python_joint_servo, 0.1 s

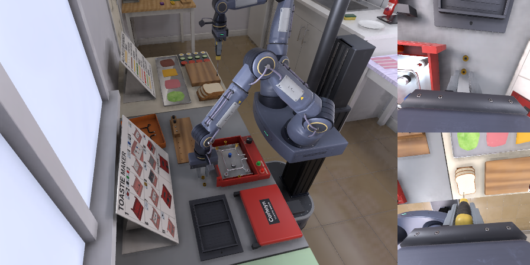R joints -31 -10 -36 105 -26 82 -1, 320 -353 1110, 0 0 -100, 0 -100 0, 29. L joints -27 57 -46 90 24 45 71, 523 217 848, 0 0 -100, 100 0 0, 22. Torso joints 524. Base. Camera 662 840 1691, -14 -71 -69, -98 20 -1
right.servo_j([-0.536, -0.179, -0.629, 1.838, -0.459, 1.429, -0.024])
right.gripper.move(0.029)
left.servo_j([-0.473, 0.996, -0.801, 1.564, 0.423, 0.785, 1.234])
left.gripper.move(0.022)
torso.move(0.524)
base.move(0.000, 0.000, 0.000)

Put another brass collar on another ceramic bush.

right.servo_j([-0.536, -0.179, -0.629, 1.837, -0.459, 1.430, -0.024])
right.gripper.move(0.000)
left.servo_j([-0.456, 1.006, -0.790, 1.562, 0.429, 0.773, 1.224])
